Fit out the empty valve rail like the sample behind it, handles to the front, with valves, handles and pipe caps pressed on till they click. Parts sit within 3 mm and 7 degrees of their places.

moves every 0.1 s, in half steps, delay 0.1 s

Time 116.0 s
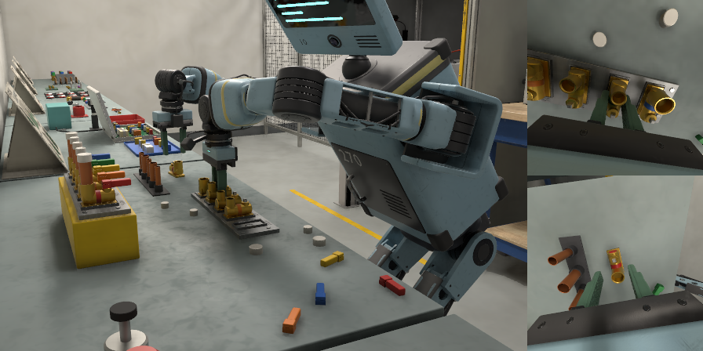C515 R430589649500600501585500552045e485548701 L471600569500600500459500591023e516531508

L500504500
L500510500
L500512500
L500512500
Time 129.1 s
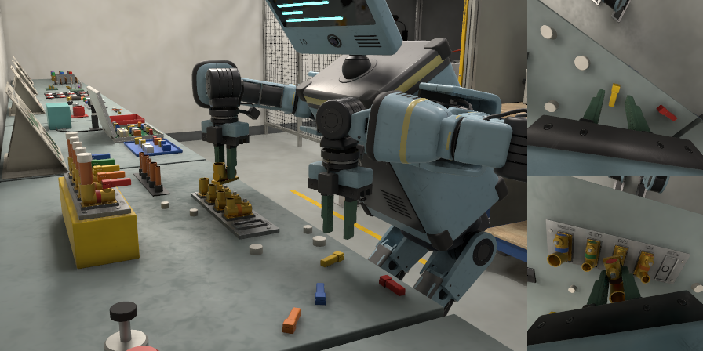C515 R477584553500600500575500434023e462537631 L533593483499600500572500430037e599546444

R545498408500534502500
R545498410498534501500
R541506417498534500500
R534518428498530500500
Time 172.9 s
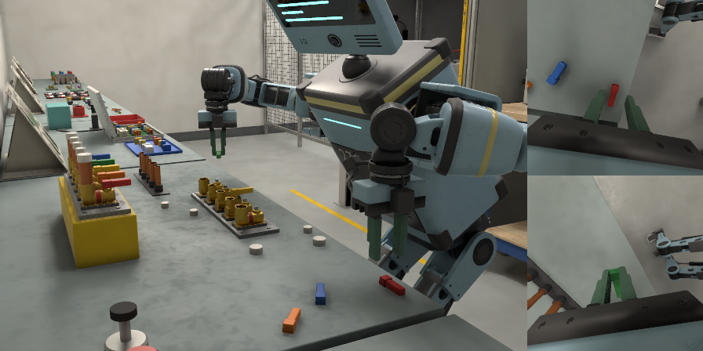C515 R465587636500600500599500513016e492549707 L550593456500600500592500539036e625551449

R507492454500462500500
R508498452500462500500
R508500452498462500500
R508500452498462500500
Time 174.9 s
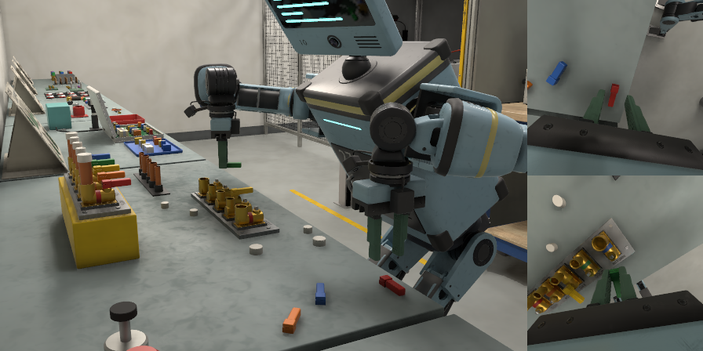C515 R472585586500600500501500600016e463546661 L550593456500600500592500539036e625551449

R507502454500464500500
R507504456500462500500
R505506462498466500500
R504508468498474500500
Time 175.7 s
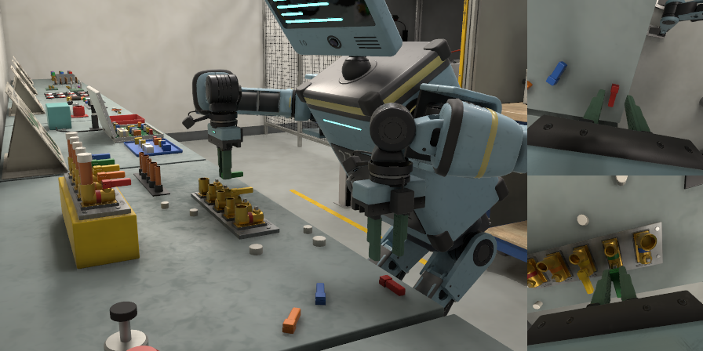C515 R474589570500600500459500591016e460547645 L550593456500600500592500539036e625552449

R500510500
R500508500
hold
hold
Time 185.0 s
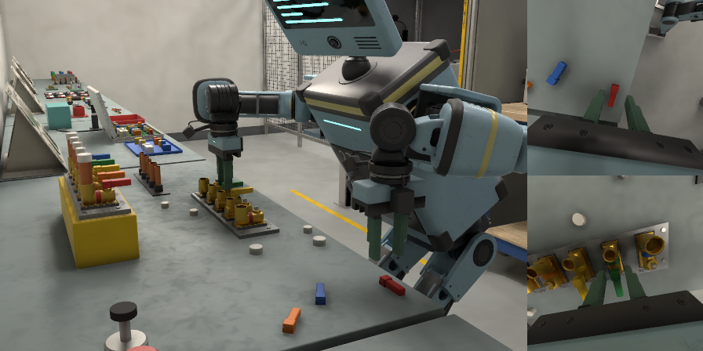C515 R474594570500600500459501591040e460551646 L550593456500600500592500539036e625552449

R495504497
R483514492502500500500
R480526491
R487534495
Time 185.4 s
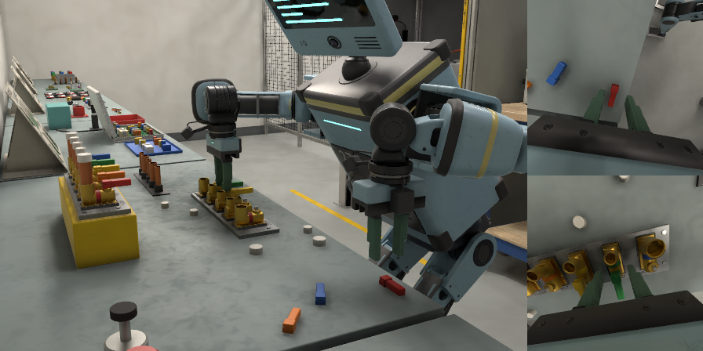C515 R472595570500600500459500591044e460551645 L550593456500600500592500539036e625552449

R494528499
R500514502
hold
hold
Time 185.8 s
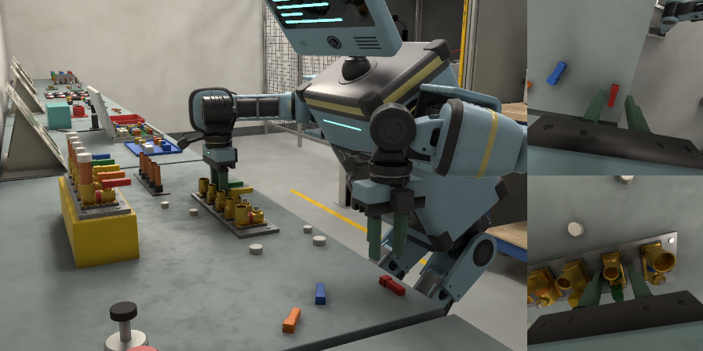C515 R471601569500600501459500591044e460554645 L549593456500600500592500539036e625552449

hold
R500500500500500502460
R500500500500500502460
R500500500500500500463
hold
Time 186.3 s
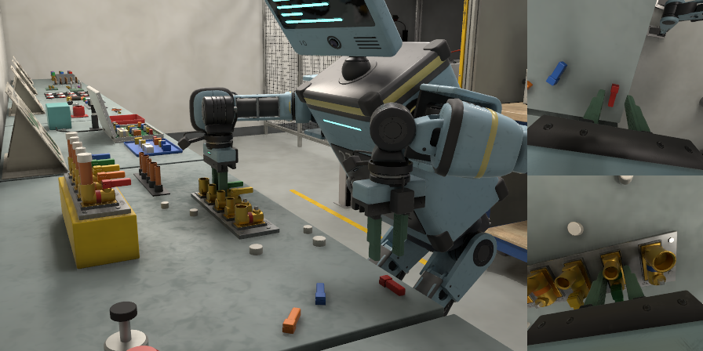C515 R471601569499600500459500591024e460554645 L550593456500600500592500539036e625552449

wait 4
R500502500
R500508500
R500514500
R500518500
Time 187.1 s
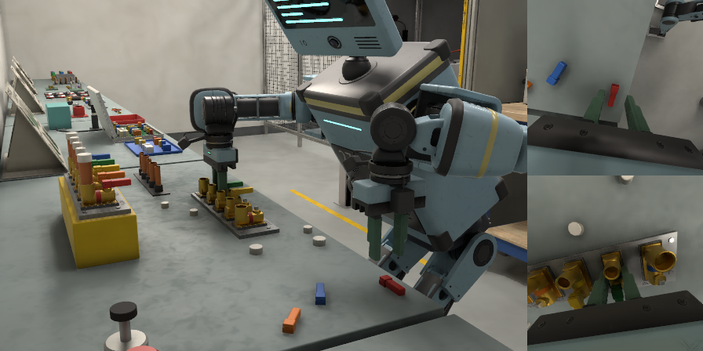C515 R471601569499600500459500591023e460554645 L550593456500600500592500539036e625552449

hold
hold
R500516502
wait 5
R498506500
R500508500
R500506500
R500502500
R500498500
R500494500
hold
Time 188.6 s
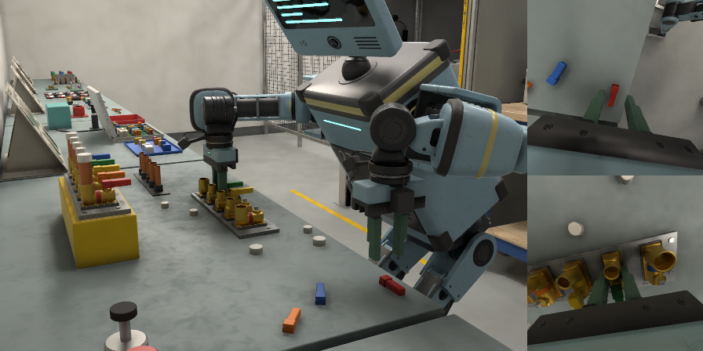C515 R471601569499600500459500591023e460554645 L549593456500600500592500539036e625552449

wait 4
R500500500
hold
hold
hold
R500500500500500500521
hold
hold
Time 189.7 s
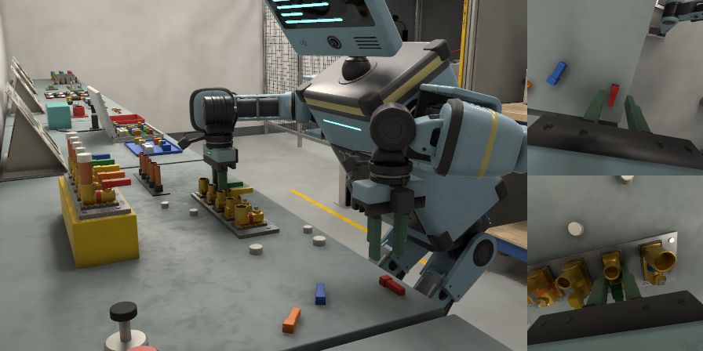C515 R471601569499600500459500591024e460554645 L549593456500600500592500539036e625552449

hold
R500496500
R500486500
R500472500
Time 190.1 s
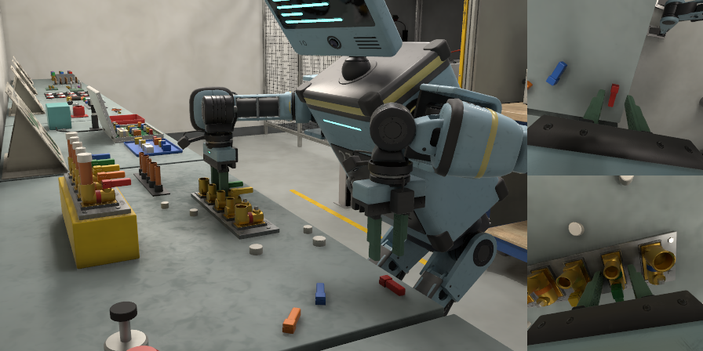C515 R471600569499600500459500591044e460554645 L549593456500600500592500539036e625552449

R500458500
R497444503
R488428514e503452511
R474432529500502498500e505442530 Le498500500
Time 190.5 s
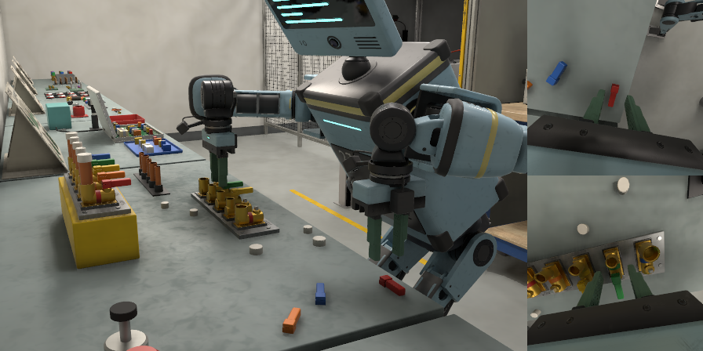C515 R470589569499600500459500591044e460550644 L550593456500600500592500539036e625552449

R452458552500506498500
R438488569500508498500
R430496574500508500500
R430502576500510500503e514502569
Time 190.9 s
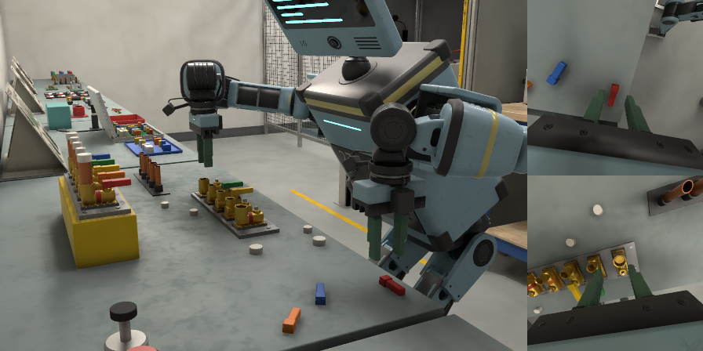C515 R459582581500600500463500593044e462543655 L549593456500600500592500539036e625552449

R430502576500512500500
R430502576502512500497
R430502576502510500500
R430500576500510502500
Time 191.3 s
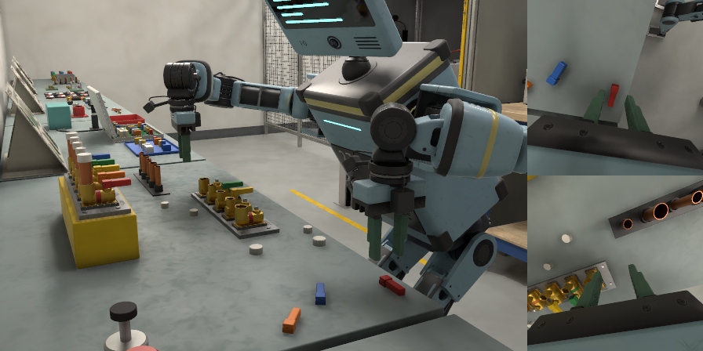C515 R446582596501600500470500595047e465544668 L550593456500600500592500539036e625552449

R432500576500510502500
R432502576500510500500
R432502574500512500500
R432500574502512500500e511494521
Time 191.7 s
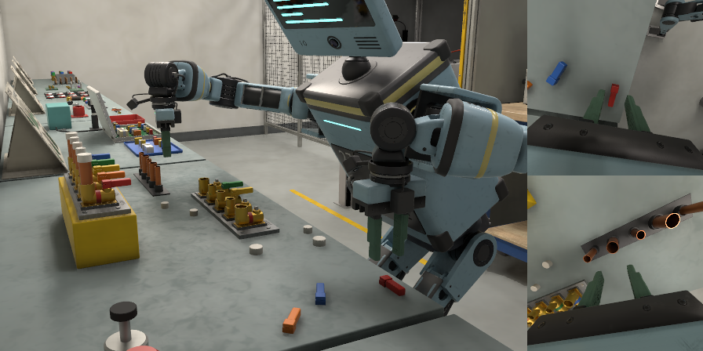C515 R429582615501600500478501598042e468546677 L550593456500600500592500539036e625552449

R435500571502510500503
R439500565500510500500
R450504554500512500496
R461500540501510502495
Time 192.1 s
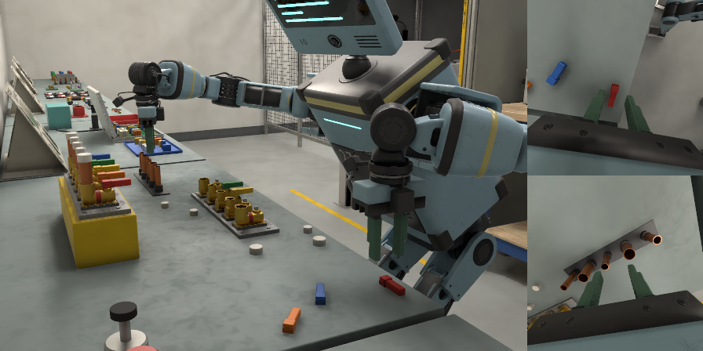C515 R415582630501600500487500599043e470545680 L550593456500600500592500539036e625551449

R475498527501506502500
R486498515500504500500
R495500505500502500500
hold
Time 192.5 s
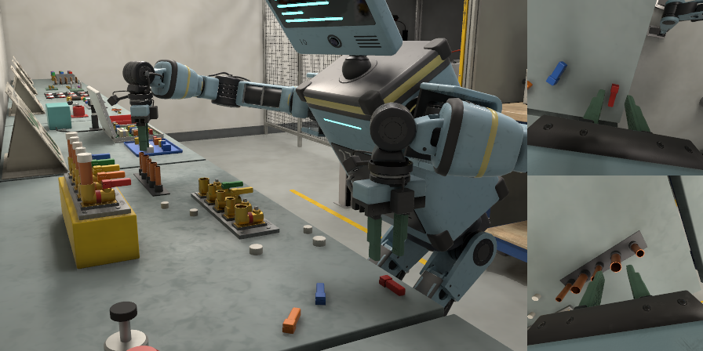C515 R410582635501600500491500600040e470545680 L550593456500600500592500539036e625551449

hold
hold
hold
L500524500500500500496
L500546498
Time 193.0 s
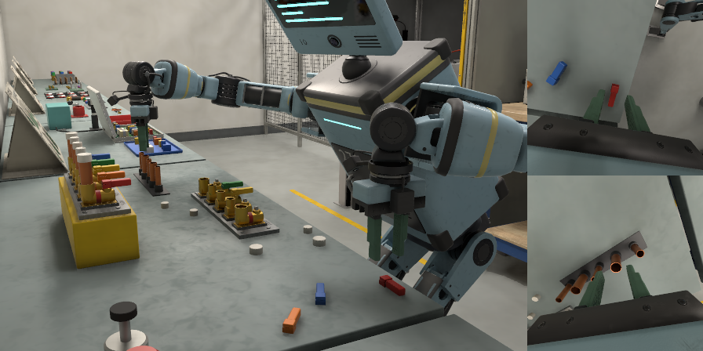C515 R410582635501600500491500600040e470545680 L550593456500600500592500539036e625551449

L501556496
L501550496
L500530498
L500510500
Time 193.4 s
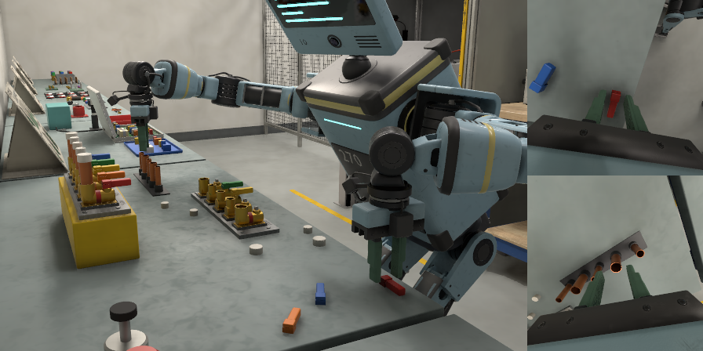C515 R410582635501600500491500600040e470545680 L550603456500600500592500539032e626552449

hold
L502500500500500500496
hold
L500500500500500500496
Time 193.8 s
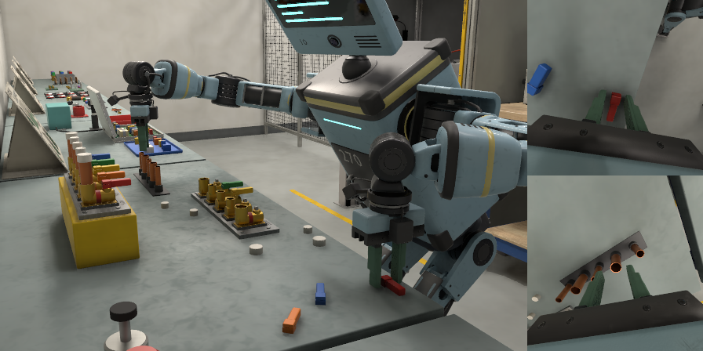C515 R410582635501600500491500600040e470545680 L550605456500600500592500539032e626552449

L498500500500500500496
L500500500500500500496
L500500500500500500496
L500500500500500500496
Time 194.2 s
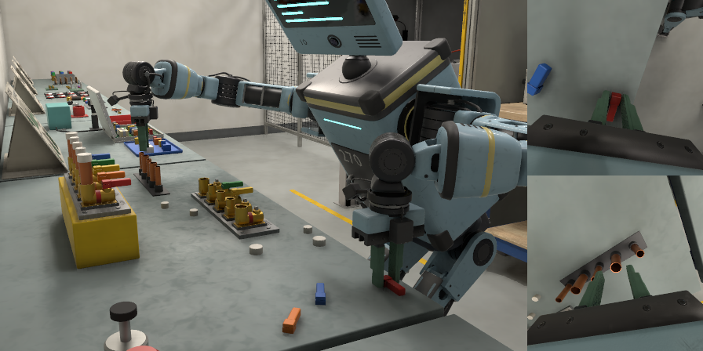C515 R410582635501600500491500600040e470545680 L550605456500600500592500539022e626552449

L500500500500500500496
L500500500500500500496
L500500500500500500496
hold
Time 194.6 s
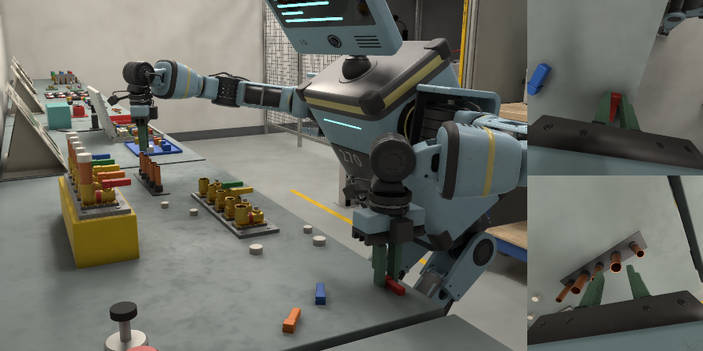C515 R410582635501600500491500600040e470545680 L550605456500600500592500539016e626552449

L500500500500500500496
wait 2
L500496500
L500490500
L500480500
L500470500
L500460500
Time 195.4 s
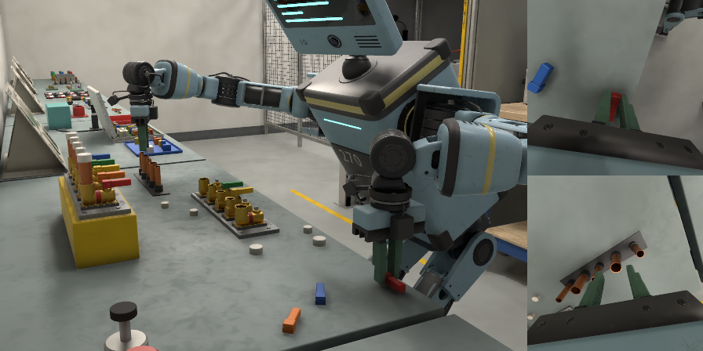C515 R410582635501600500491500600040e470545680 L550604456500600500592500539015e626552449

L500452502
L497442505500492500500
L491440512500484500500
L476452529500474498500
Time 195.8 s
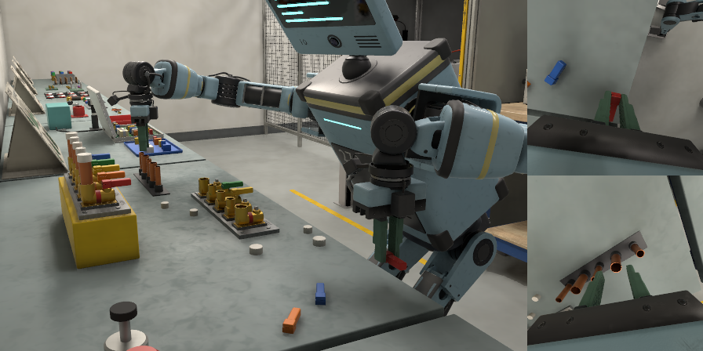C515 R410582635501600500491500600040e470545680 L549592456500600500591500541015e625551449

L462470546500466498500
L456486555500464500500
L453496558500464500500
L452500560500462500500
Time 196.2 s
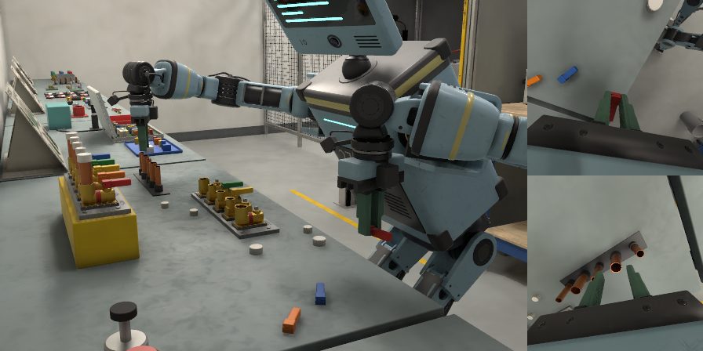C515 R410582635501600500491500600040e470545680 L542585465500600500579500561015e615548446

L452500560500462500500e432478494
L452500560500462502500
L452500560500462502500
L452502560502462500500
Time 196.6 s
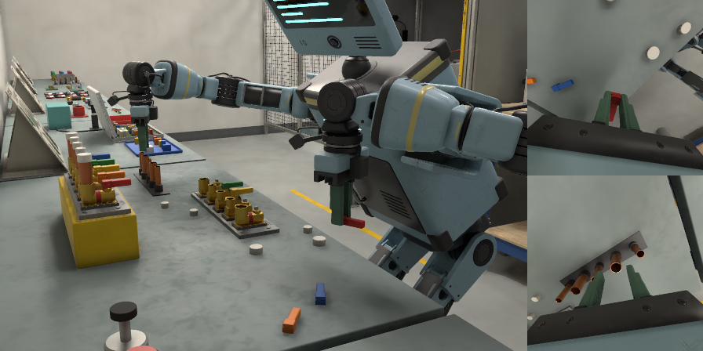C515 R410582635501600500491500600040e470546680 L532585478500600499559500581015e599544444

L453500558502462500500
L454500561500462500500
L454502561500462500500e426476515
L453502558500462502500
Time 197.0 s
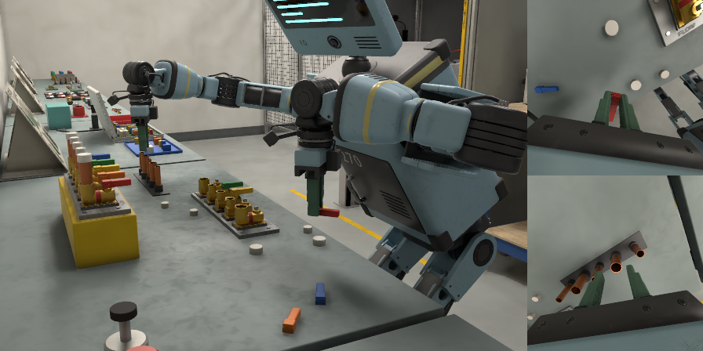C515 R410582635501600500491500600040e470546680 L522585491501600500533500594015e582541445

L453498558500462502500
L454498561502462500500
L455500559502462500500
L455502559500462500500
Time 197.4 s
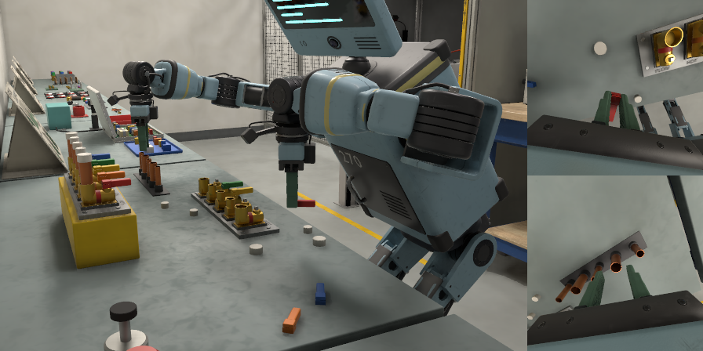C515 R410582635501600500491500600040e470546680 L511585505500600500505500600015e566536450

L455502559500462500500
L455500557500462502500e439480541
L456500553500464502500
L461504548500470500500
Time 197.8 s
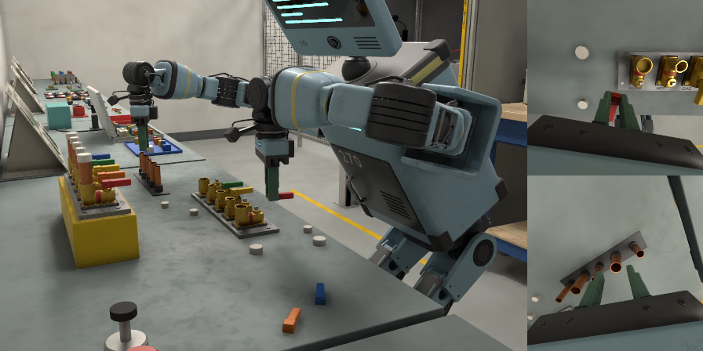C515 R410582635501600500491500600040e470546680 L501585517500600500476500597015e551533458

L472512540500478500500
L482518524500488502500
L491524510
L498520501502498500500
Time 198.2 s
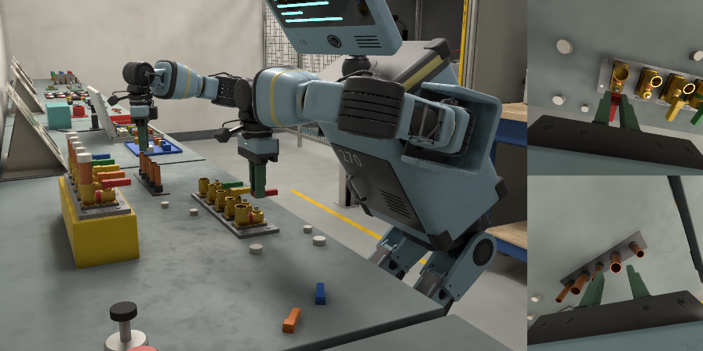C515 R410582635501600500491500600040e470545680 L495588526500600499460501592015e542532465

L500514500
L500506500500500500500
hold
hold
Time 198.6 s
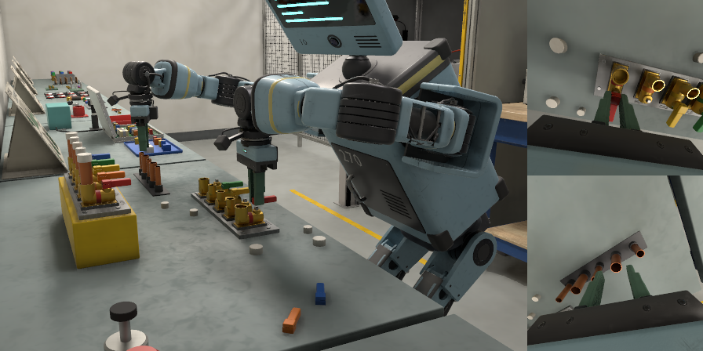C515 R410582635501600500491500600040e470545680 L494591526500600500459500591015e542534465

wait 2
L500502500
L499504498
L499506498
L500506500
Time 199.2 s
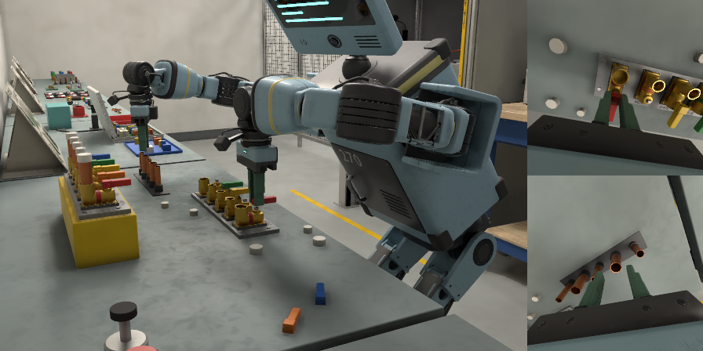C515 R410582635501600500491500600040e470545680 L494591526500600500459500591015e542534465

hold
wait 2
L500502500
L500506500
L500508500
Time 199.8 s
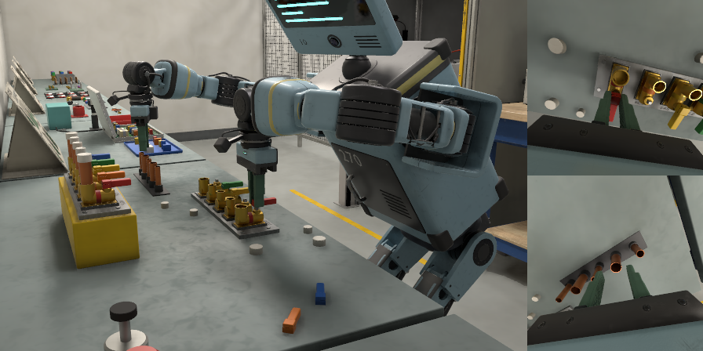C515 R410582635501600500491500600040e470545680 L494592526500600500459500591015e541535465

L500506500
L500506500
L500506500
L500506500
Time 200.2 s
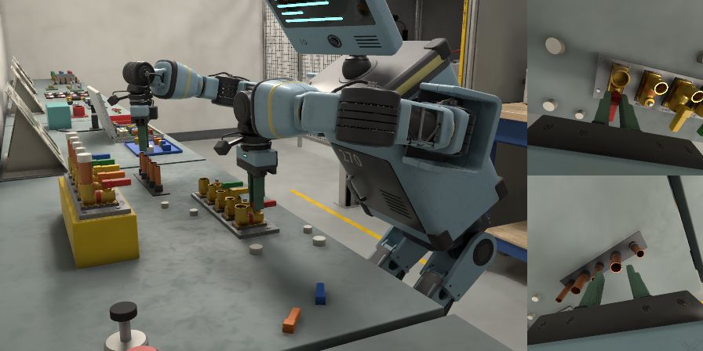C515 R410582635501600500491500600040e470545680 L494594526500600500459500591015e541536465

L500506500
L500508500
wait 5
L500502500
hold
L502500500
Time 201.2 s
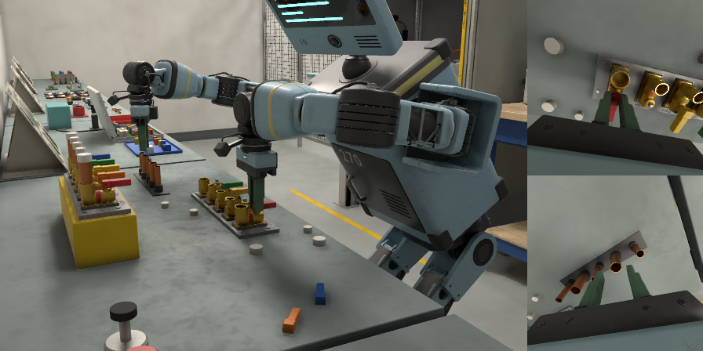C515 R410582635501600500491500600040e470545680 L494594526500600500459500591015e541536465

hold
L502498500
L502496500
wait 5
L500500500
hold
hold
hold
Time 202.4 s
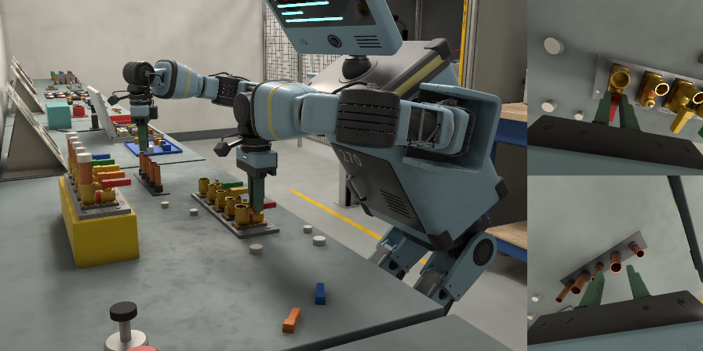C515 R410582635501600500491500600040e470545680 L494594526500600500459500591015e541536465

L502500500500500500520
hold
hold
hold
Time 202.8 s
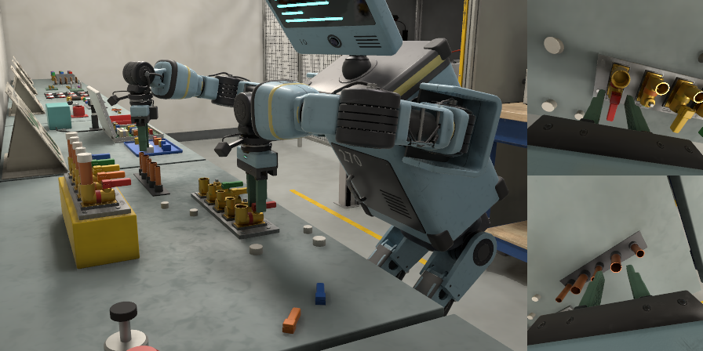C515 R410582635501600500491500600040e470545680 L494594526500600500459500591035e541536465

L498496500
L498486500
L501474496
L504462491
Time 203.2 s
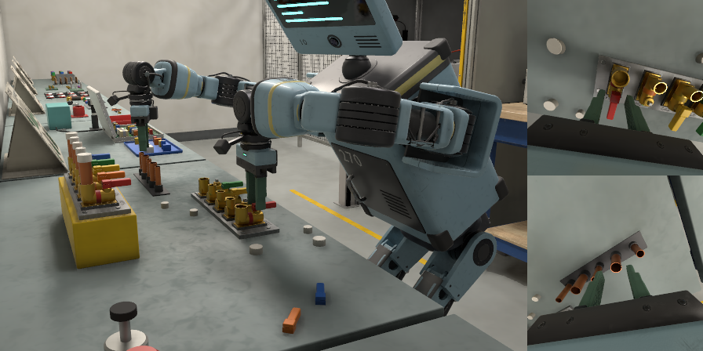C515 R410582635501600500491500600040e470545680 L494592526500600500459500591035e541536465

L508460475500498500500
L517472447500492500500
L523486421500484500500
L527496408500476500500
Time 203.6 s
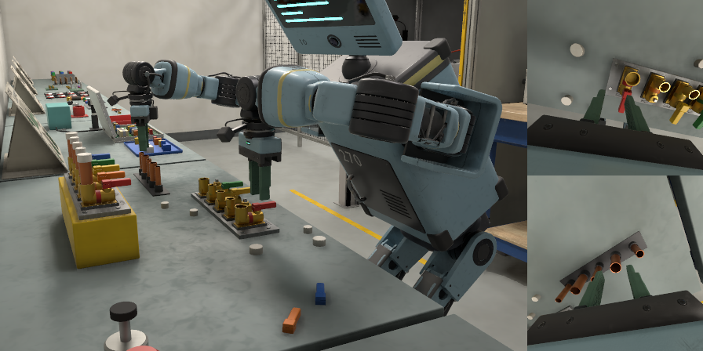C515 R410582635501600500491500600040e470545680 L497585517500600500455500589035e547533461

L527500406500470500500e575506456
L529500406500470498500
L530500404499470498500
L530500404498468500500
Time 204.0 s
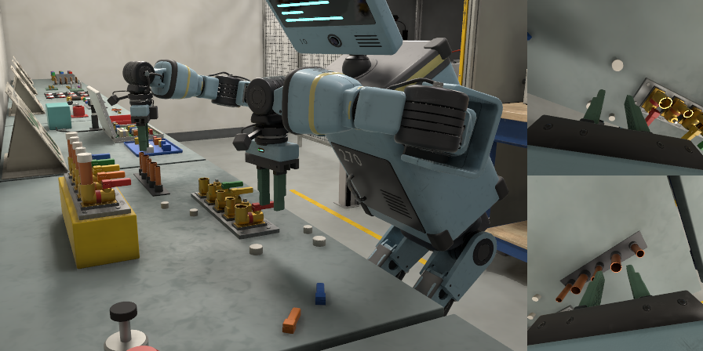C515 R410582635501600500491500600040e470545680 L502585499500600500439500580035e563535452

L529500406500468500500
L531498407500470500500
L532500405498470500500e565510485
L530500404498468500500
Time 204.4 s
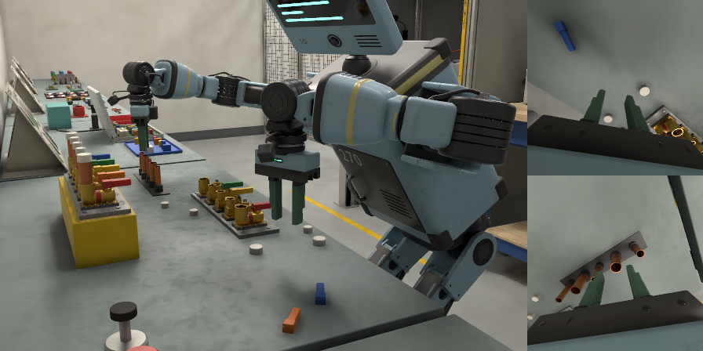C515 R410582635501600500491500600040e470545680 L509585479500600500422500563035e578538446

L528500404500468500500
L528498404500468500500
L527500406498470500500
L528506412498470500500e537504499
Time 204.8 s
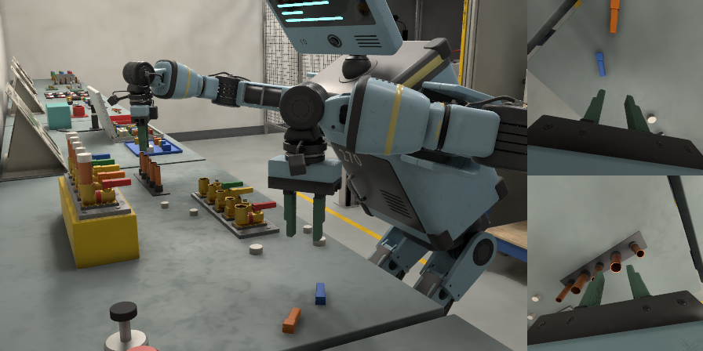C515 R410582635501600500491500600040e470545680 L516584455500600500408500540035e590541444

L524516426500470500500
L516532452500468500500
L508542477498472500500
L502532492498480500500
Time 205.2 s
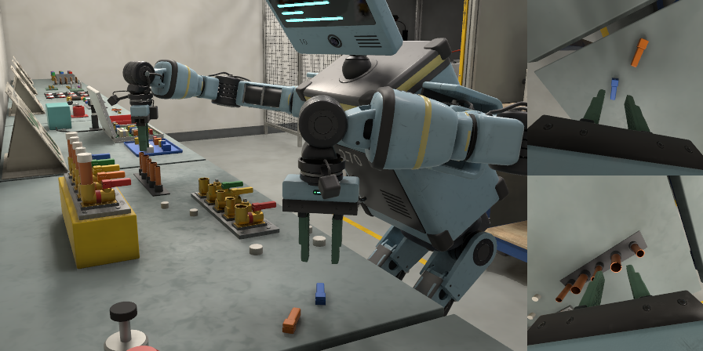C515 R410582635501600500491500600040e470545680 L520590441500600500402500517035e597543444

L500518500500488500500
L500508502500494500500
hold
hold
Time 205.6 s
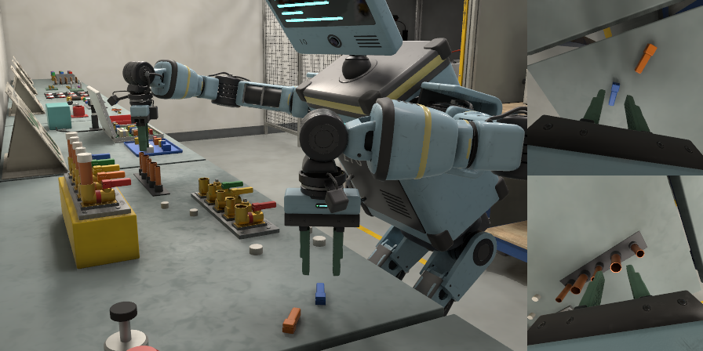C515 R410582635501600500491500600040e470545680 L521593441500600500400500509035e597544444

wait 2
L498522500500500500497
L499546498
L501554496500500500506
L501550496
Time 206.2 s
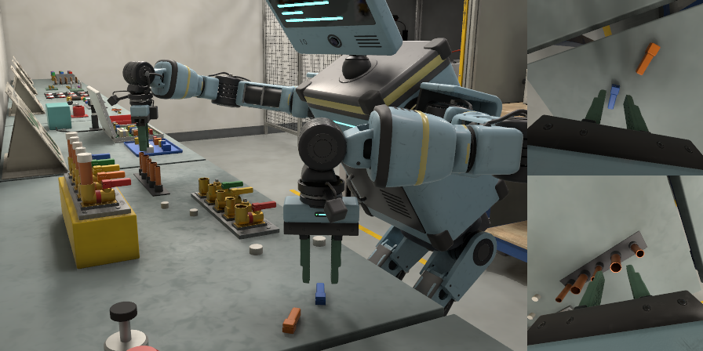C515 R410582635501600500491500600040e470545680 L520598441501600500400501510032e597546444

L500530498
L500510500
hold
L500500500500500500496
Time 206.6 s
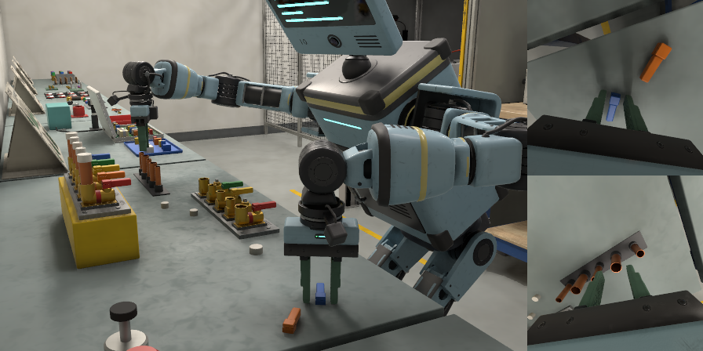C515 R410582635501600500491500600040e470545680 L520605440500600500400500510031e597548443

hold
L500500500500500500496
hold
L500500500500500500496
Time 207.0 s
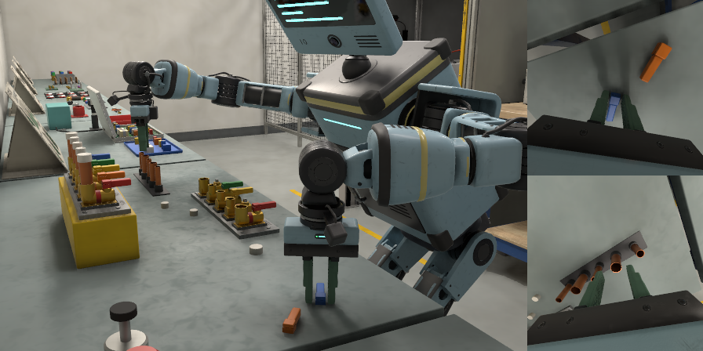C515 R410582635501600500491500600040e470545680 L520605440500600500400500510023e597548443

hold
L500500500500500500496
hold
L500500500500500500496
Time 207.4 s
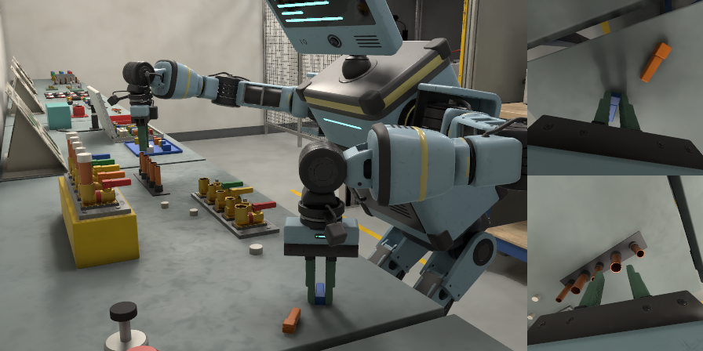C515 R410582635501600500491500600040e470545680 L520605440500600500400500510016e597548443

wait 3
L500494500
L500488500
L500478500
L500468500
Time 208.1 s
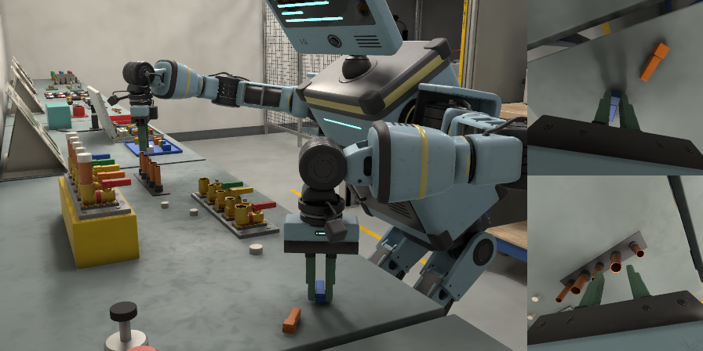C515 R410582635501600500491500600040e470545680 L520604440500600500400500510015e597547443

L500456500
L499446504
L496438517500504500500e493478502
L488438532500506500500
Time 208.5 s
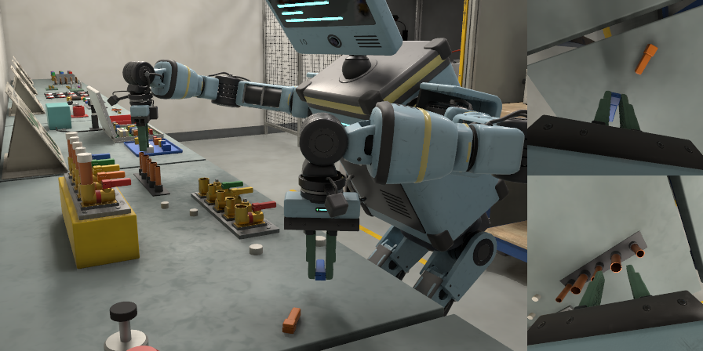C515 R410582635501600500491500600040e470545680 L520593441500600500400500510015e597546444

L477456558500512500500
L470480581500516500500
L465494592500518498500
L464500596500520498500e449482506
